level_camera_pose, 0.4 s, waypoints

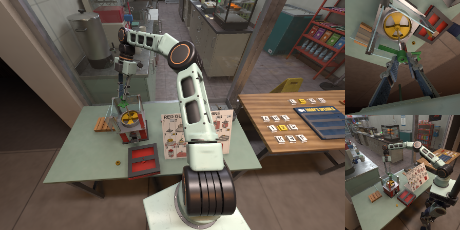R -270 467 554, -25 90 -37, 83 0 -56, 25. Base. Camera 823, 0 75 66, 100 0 0
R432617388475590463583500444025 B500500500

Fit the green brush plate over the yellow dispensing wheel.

R432638389475589463583500444000
